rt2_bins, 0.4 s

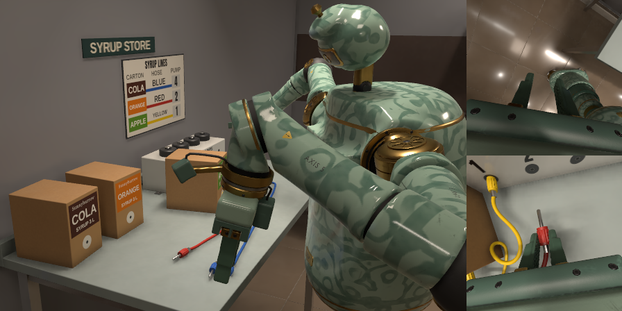R 268 -720 949, 42 -20 -89, -44 -90 -1, 16. L 366 338 1133, 19 -6 -98, -26 -97 1, 35. Base. Camera 406 908 1460, -8 -96 -28, -100 8 1

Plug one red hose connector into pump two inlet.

0 170 115 103 129 127 119 255 128 128 128 128 128 128 173 128 128 128
